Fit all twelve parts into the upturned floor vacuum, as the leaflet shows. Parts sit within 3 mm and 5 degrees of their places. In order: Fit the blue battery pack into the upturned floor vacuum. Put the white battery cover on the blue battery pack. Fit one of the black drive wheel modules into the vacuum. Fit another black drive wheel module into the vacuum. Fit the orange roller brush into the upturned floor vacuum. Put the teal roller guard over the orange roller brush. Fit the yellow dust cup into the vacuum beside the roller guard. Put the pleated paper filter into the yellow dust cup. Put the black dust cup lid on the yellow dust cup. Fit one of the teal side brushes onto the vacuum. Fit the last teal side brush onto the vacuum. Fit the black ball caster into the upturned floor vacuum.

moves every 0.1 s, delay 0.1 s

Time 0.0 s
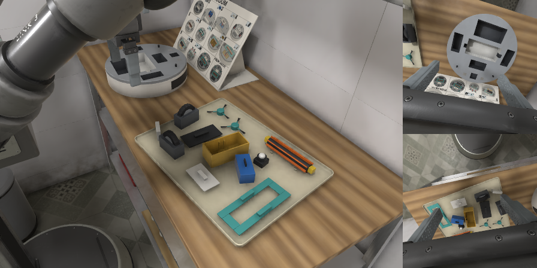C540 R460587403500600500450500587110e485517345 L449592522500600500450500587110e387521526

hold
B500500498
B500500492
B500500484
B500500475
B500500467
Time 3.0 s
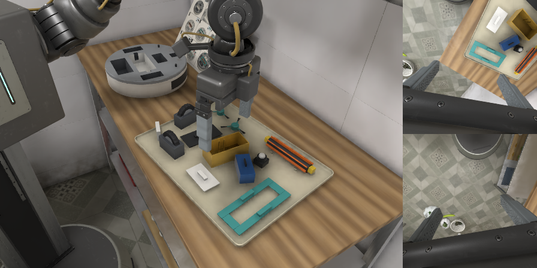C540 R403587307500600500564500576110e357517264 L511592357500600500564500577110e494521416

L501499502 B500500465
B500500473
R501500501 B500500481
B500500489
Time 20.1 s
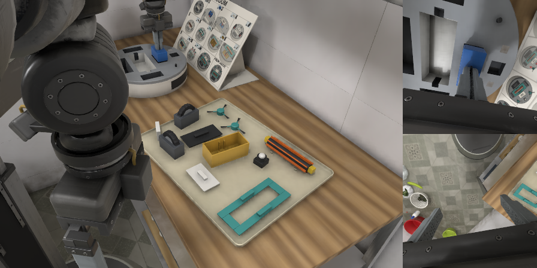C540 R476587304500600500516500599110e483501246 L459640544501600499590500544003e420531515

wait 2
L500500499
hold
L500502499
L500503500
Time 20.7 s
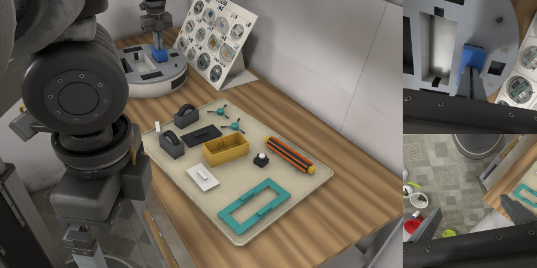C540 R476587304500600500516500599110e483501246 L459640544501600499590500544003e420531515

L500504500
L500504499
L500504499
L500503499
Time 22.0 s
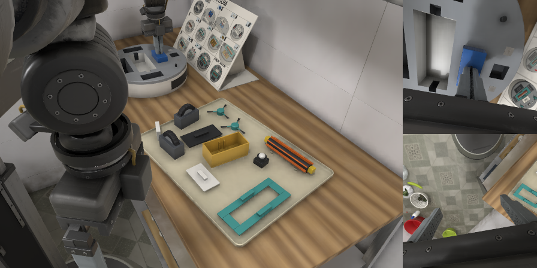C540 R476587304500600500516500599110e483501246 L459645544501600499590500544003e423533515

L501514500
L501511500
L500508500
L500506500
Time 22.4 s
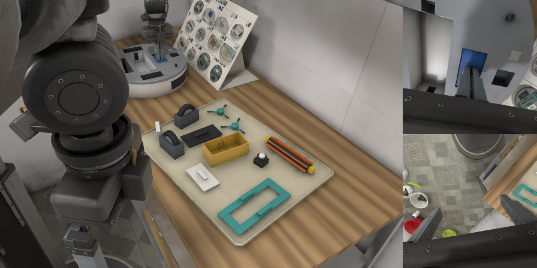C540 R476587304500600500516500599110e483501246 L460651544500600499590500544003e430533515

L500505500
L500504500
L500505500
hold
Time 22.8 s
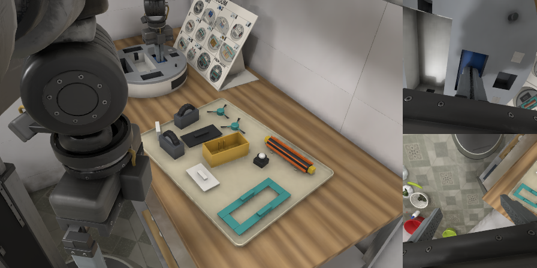C540 R476587304500600500516500599110e483501246 L459652544501600499590500544003e434532515

hold
hold
L500503500
L500500500
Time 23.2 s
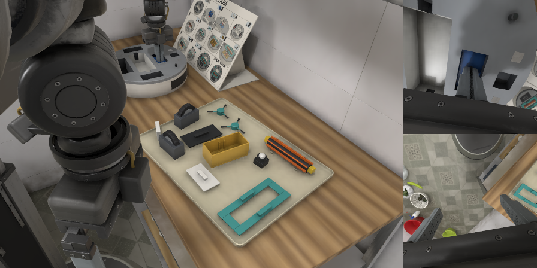C540 R476587304500600500516500599110e483501246 L459652544501600499590500544003e435532515

L500498500
L500497500
hold
hold
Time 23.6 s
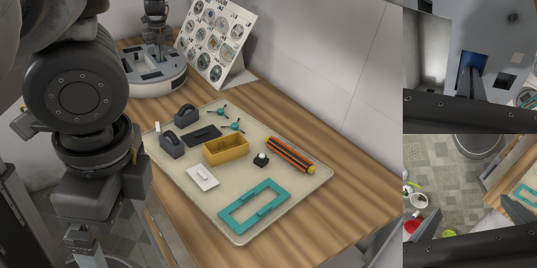C540 R476587304500600500516500599110e483501246 L459652544500600499590500544003e433532515

hold
hold
L500499500
hold
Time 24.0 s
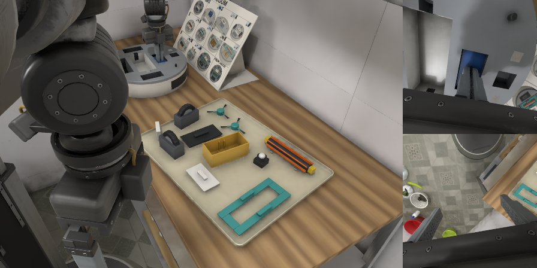C540 R476587304500600500516500599110e483501246 L459652544500600499590500544003e433532515

hold
L500502500
L500504500
L500506500
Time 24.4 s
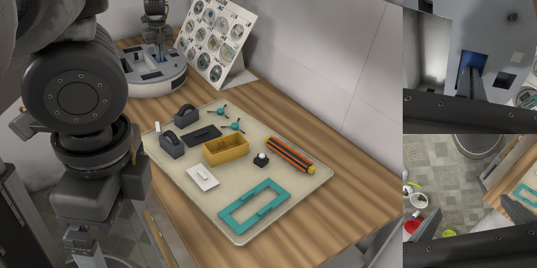C540 R476587304500600500516500599110e483501246 L459652544501600499590500544003e433532515

L500508500
L500510500
L500513500
hold
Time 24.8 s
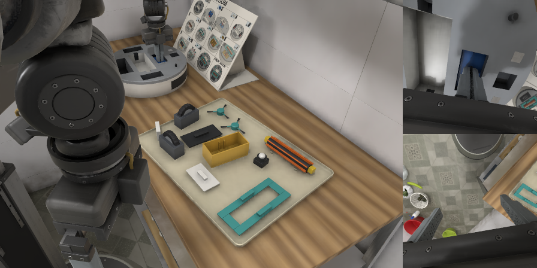C540 R476587303500600501516499599110e483501246 L459652544501600499590499544003e436532515

hold
hold
L499510499
L499506500
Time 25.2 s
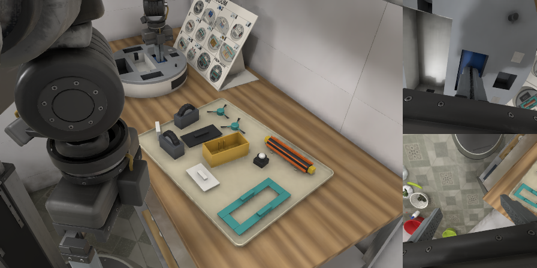C540 R475587303500600501516499599110e483501246 L459652544501600499590499544003e436532515

L499503500
L499500500
L499498500e501496500
L499497500
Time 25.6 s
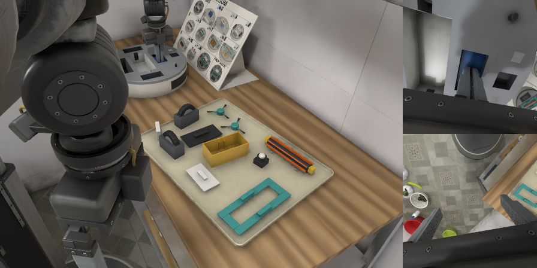C540 R476587304500600500516500599110e483501246 L459652544501600499590500544003e434532515

L499496499
hold
hold
hold
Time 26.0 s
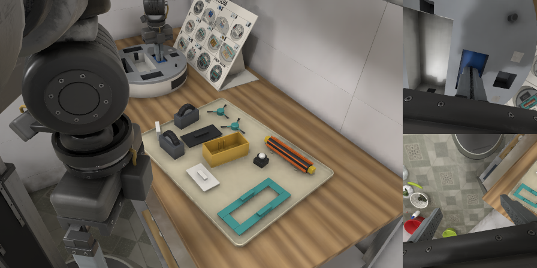C540 R476587304500600500516500599110e483501246 L459652544501600499590500544003e434530515

hold
L500501500
L500503500
hold
hold
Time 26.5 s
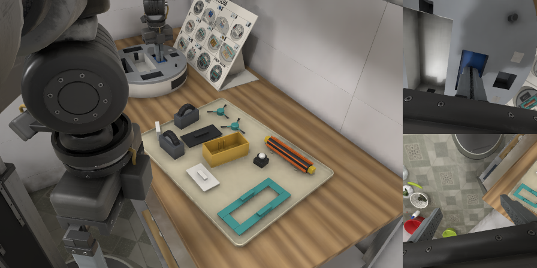C540 R476587304500600500516500599110e483501246 L459652544501600499590500544003e435531515

L499500499
hold
hold
L499500500500500500514
hold
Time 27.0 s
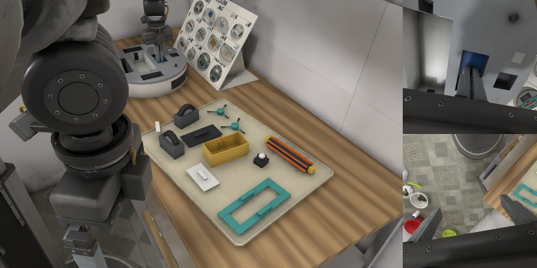C540 R476587304500600500516500599110e483501246 L459652544501600499590500544003e435531515

hold
hold
hold
hold
hold
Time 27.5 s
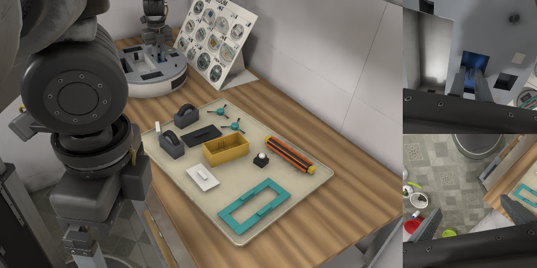C540 R476587304500600500516500599110e483501246 L459653544501600499590500544017e435531515

hold
L500497499
L501492499
L500483500
L500475500e482488502
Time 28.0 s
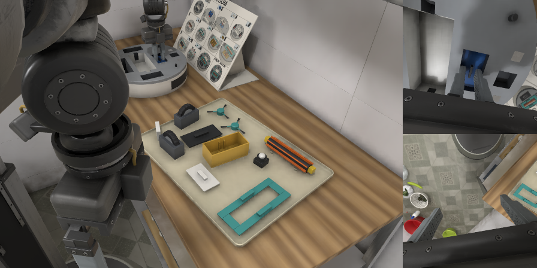C540 R476587304500600500516500599110e483501246 L459651544501600499590500544017e434530515

L501471496
L503472490e483484501
Re497502499 L505479482
Re496501499 L508486474500499500500
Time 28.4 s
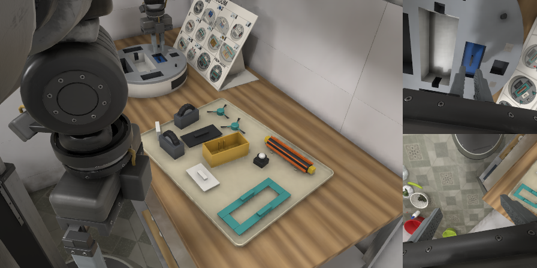C540 R476587304500600500516500599110e484501247 L460640542501600499590500544017e426525516

L512495463e493497500
Re496500499 L515498454500498500500
L516499446e508495500
Re497503499 L516502443499498501500
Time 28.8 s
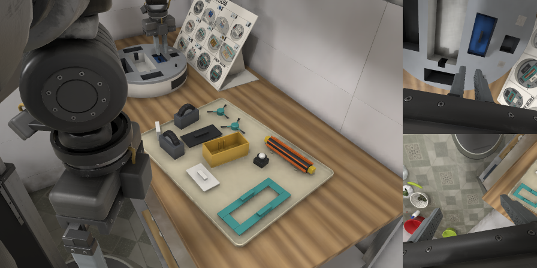C540 R476587304500600500516500599110e484500247 L464638527501600500589499546017e422524516

L518499441e517499500
Re496503499 L517502442500499500500
L518499442500499500500e526502499
L517502443500498500500
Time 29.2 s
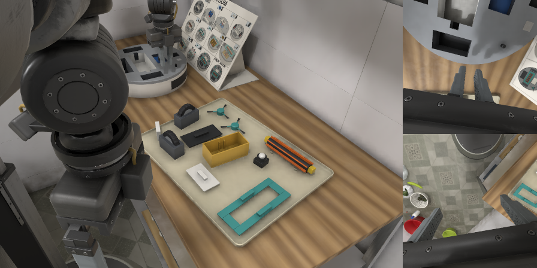C540 R476587304500600500516500599110e484501247 L471638505501600500588499547017e426525516

L517500442e538505497
L516503441499498500500
L515502442e542515492
L516501442500499500500
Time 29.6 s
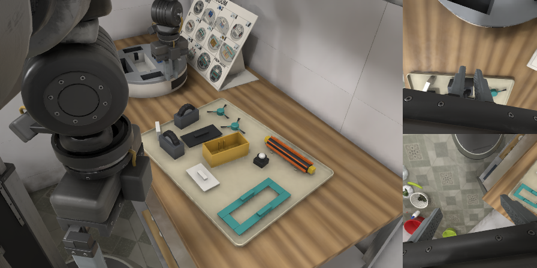C540 R476587304500600500516500599110e484501247 L477639483501600499587500549017e439528514

L515502441500499500500e553518484
L516501441500498500500
L517502442
L519500444500498501500
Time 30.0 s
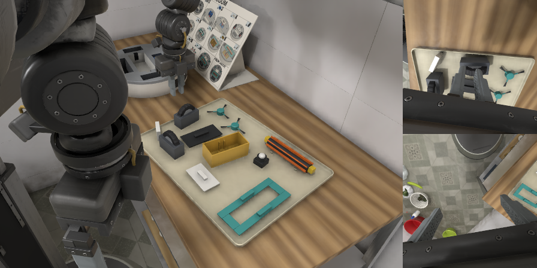C540 R476587304500600500516500599110e483501246 L483640461501600500586499551017e459535509

L518501443
L517500442500498500500
L517500442
L518500442500498500500
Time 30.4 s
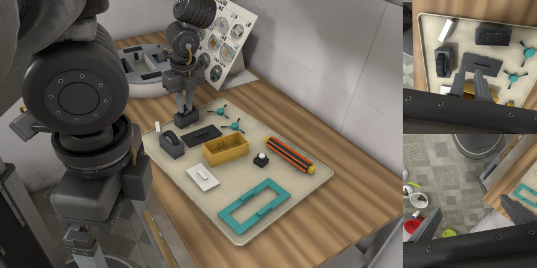C540 R476587304500600500516500599110e483501246 L490640439500600500585500553017e482540495

L518502442
L518503442e542507443
L517503444500499500500
L515503449500498500500
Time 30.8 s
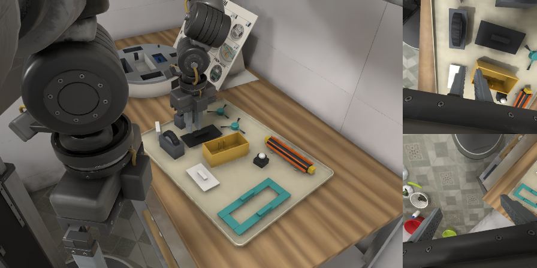C540 R476587304500600500516500599110e483501246 L496640417500600500584500554017e501544474

L512508457
L511513465
L507523476
L505531484
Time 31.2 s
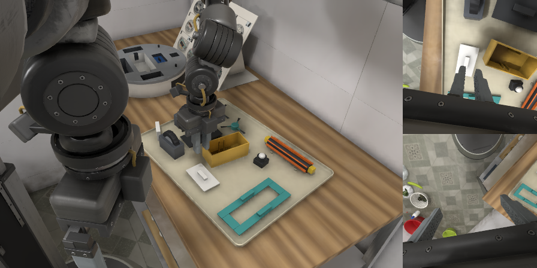C540 R476587304500600500516500599110e483501247 L501644401500600500583500555017e509548456

L502532492
L501528497
L500520500
L500513501
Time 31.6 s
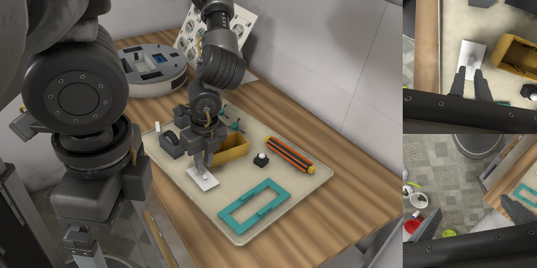C540 R476587304500600500516500599110e483501247 L502655398500600500583500555017e508556451

L500506500
hold
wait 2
L500502501500499500507
L500505501
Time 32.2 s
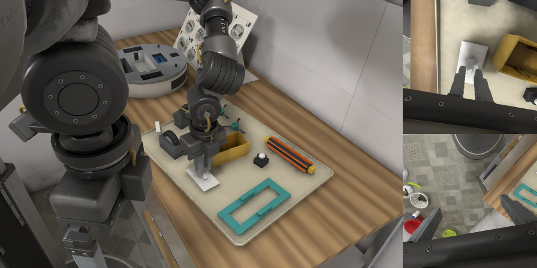C540 R476587304500600500516500599110e483501246 L502658398500600500583500555017e508558451

L499511501
L498514501
L498513501
L499509500
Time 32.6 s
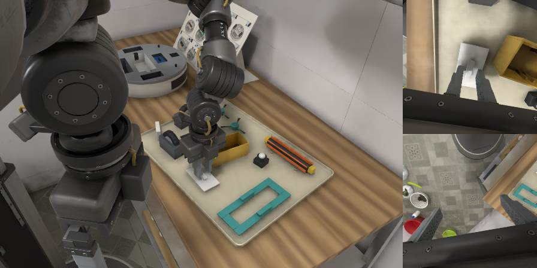C540 R476587304500600500516500599110e483501246 L502662398500600500583500556024e507561451

hold
L500501500
hold
hold
L500500500499500500476
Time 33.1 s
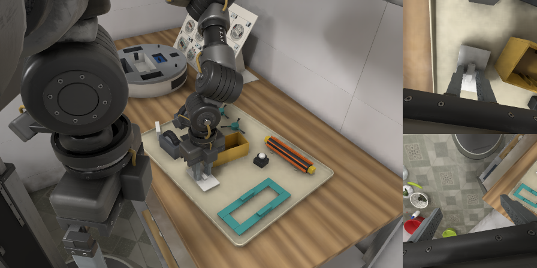C540 R476587304500600500516500599110e483501246 L501664398500600500583500556024e506562451

hold
hold
hold
hold
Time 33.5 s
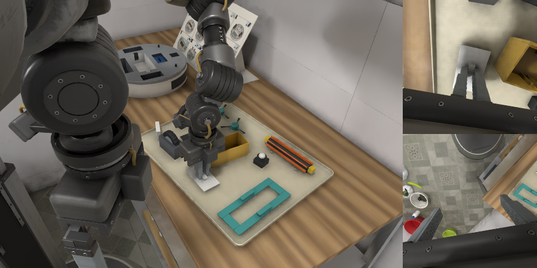C540 R476587304500600500516500599110e483501247 L501664398500600499583500556011e506562451

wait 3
L500496500
L500491500
L501482500
L501474500
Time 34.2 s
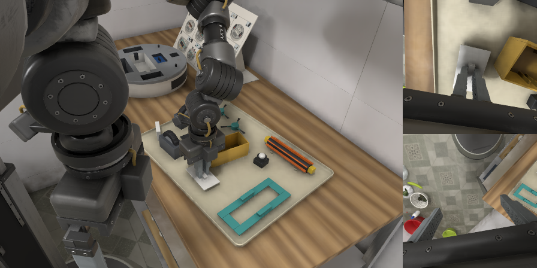C540 R476587304500600500516500599110e483501247 L501662398500600499583501556011e506562451

L500465500
L500459501501500500500
L498459505
L497463512e504473512
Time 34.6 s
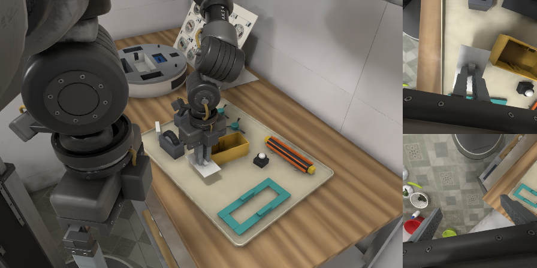C540 R476587304500600500516500599110e483501247 L502651398500600499583500556011e508554453

L493471522
L491480531500501500500
L487489541
L486495548500502500500
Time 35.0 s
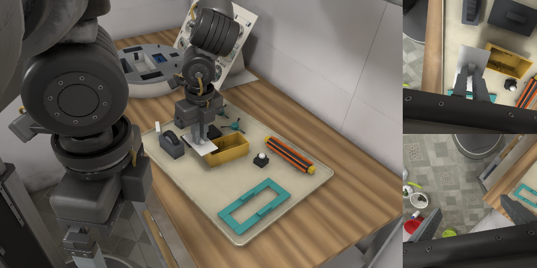C540 R476587304500600500516500599110e483501246 L499638407501600500583500555011e508546461

L485499554
L485500557500502500500
L483501557e455489554
L483501558500502500500
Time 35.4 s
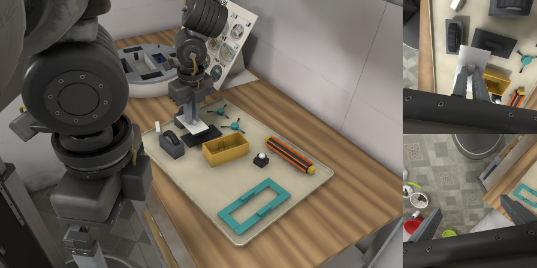C540 R476587304500600500516500599110e483501246 L494638425501600499584500554011e496543480

L483502556
L482502556
L482501556500501500500
L482501556500502500500
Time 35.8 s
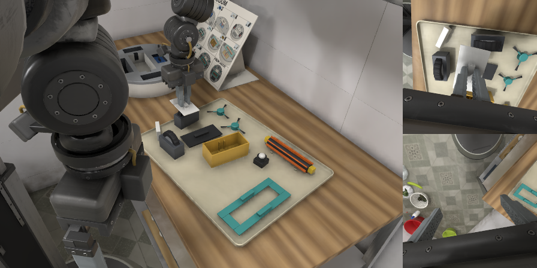C540 R476587304500600500516500599110e483501246 L487638449500600499585500552011e476539499

L483500556500502500500
L482500558
L483500558500501500500
L483501558500502500500
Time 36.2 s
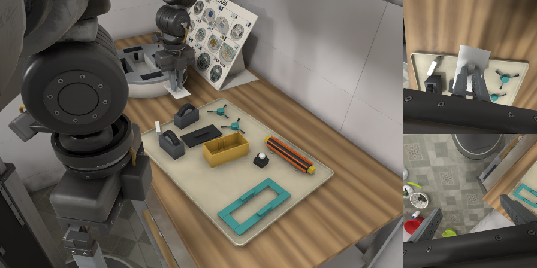C540 R476587304500600500516500599110e483501246 L480639471500600499586500551011e454533511

L483500557e454487510
L482499557501502499500
L482500555
L482501557501502500500e470491503
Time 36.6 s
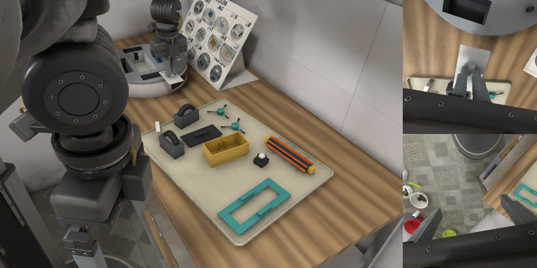C540 R476587304500600500516500599110e483501246 L474639493501600499588500548011e436528515

L483502557
L485501556500501500500
L483501556500501500500
L482500557500502500500
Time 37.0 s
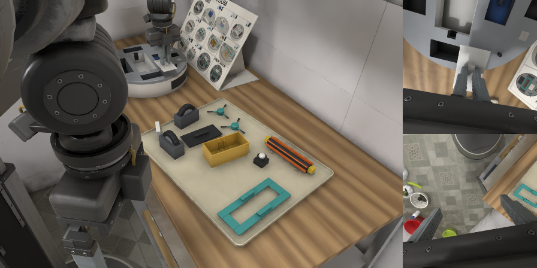C540 R476587304500600500516500599110e483501246 L468639514500600499588500547011e426524516

L482500555e493499500
L484499551
L487502543501501500500
L489505536
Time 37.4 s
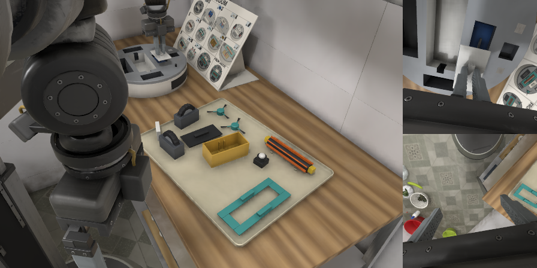C540 R476587304500600500516500599110e482502246 L461639535500600499589500545011e424524516

L494512524
L497516515500501500500
L499515507
L500511503
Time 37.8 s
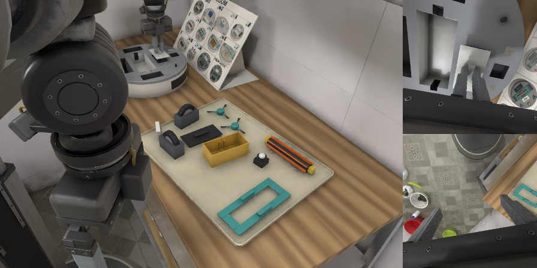C540 R476587304500600500516500599110e482501246 L459644544500600499590500544011e428526516

L500505500
hold
hold
hold
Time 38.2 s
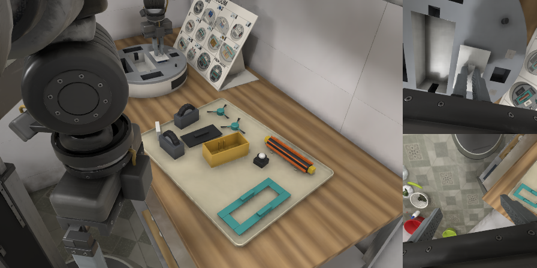C540 R476587304500600500516500599110e482501246 L459646544500600499590500544011e431527515

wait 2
L501500500
hold
L501502499
L500503500
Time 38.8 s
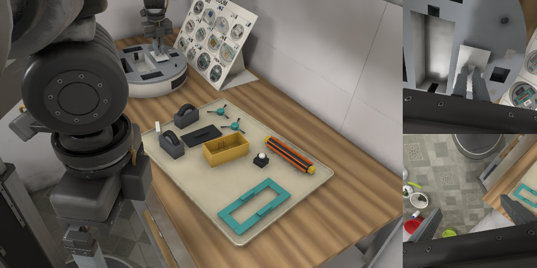C540 R476587304500600500516500599110e482501246 L459646544500600499590500544011e431528515

L500505500
L499505500
L500506500
L500506500
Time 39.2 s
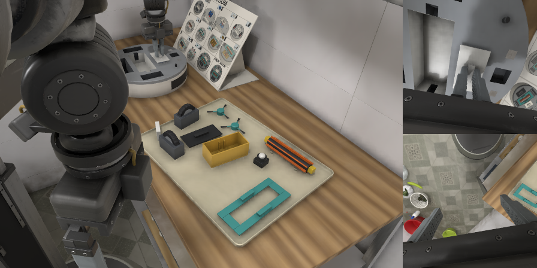C540 R476587304500600500516500599110e482501246 L459648544500600499590500544011e432528515

L501506500
hold
hold
hold
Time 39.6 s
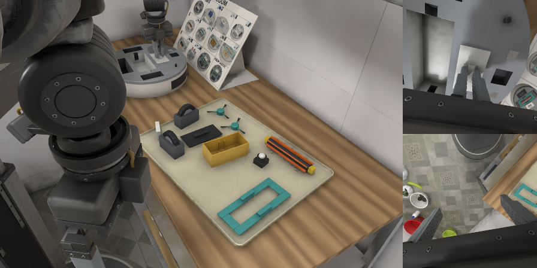C540 R476587304500600500516500599110e482501246 L459648544500600499590500544011e433529515

L501504500
L501501500
L501499500
L500497500
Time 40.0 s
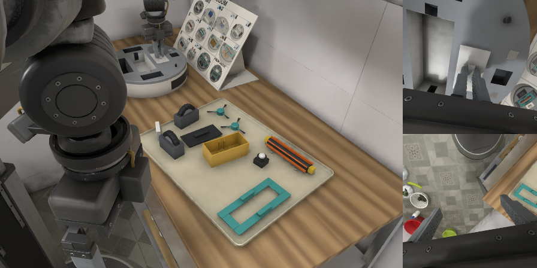C540 R476587304500600500516500599110e482502246 L459648544500600499590500544011e433529515

hold
hold
hold
L501497500500499500531
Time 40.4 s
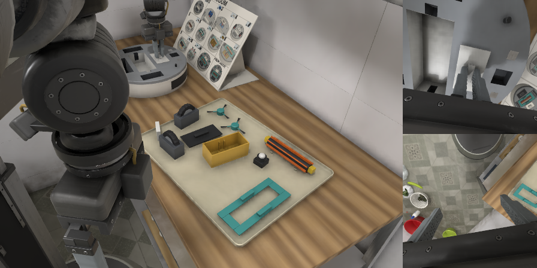C540 R476587304500600500516500599110e482501246 L459648544500600499590500544011e432529515

hold
L500497499
hold
hold
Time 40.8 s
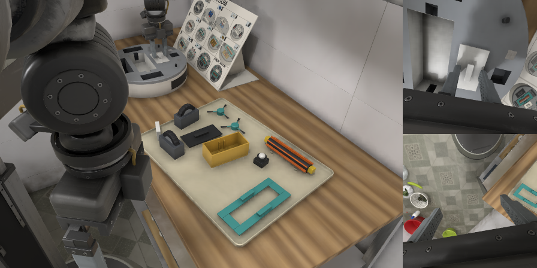C540 R476587304500600500516500599110e482501246 L459648544500600499590500545042e432528515

L500500500
hold
hold
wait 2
L500496500
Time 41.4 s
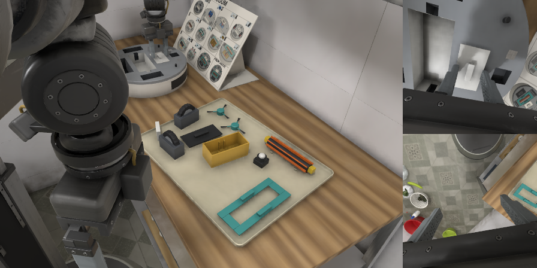C540 R476587304500600500516500599110e482501246 L459648544500600499590500545042e432528515

L500491501
L500483500
L501476497
L501475490
